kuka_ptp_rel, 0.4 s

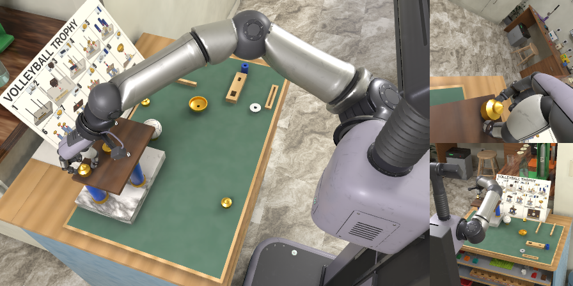R joints 114 7 57 67 -66 -39 18, 617 90 181, 0 0 -100, 81 58 0, 17, tips 10 19 104, 14 59 105, 6 38 59, -9 35 52. Torso joints 742. Base. Camera 207 372 866, 19 -53 -83, -94 -33 -1

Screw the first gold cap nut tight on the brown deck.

GRIP(0.1)
SET_thumb({thumb_x -3.0, thumb_y 12.1, thumb_z 0.3})
SET_index({index_x 4.5, index_y -11.7, index_z -1.0})
